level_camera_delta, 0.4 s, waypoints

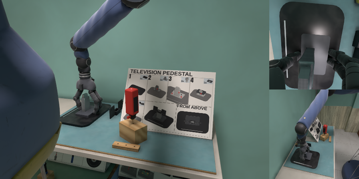R -265 426 1032, 1 100 1, 94 0 -34, 80, tips 0 -51 177, 15 52 178, -15 51 178. Base. Camera 1290, 0 29 96, 100 1 0

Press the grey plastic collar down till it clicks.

R500471500499501501511t500494500i500505500m500505500 B499499500
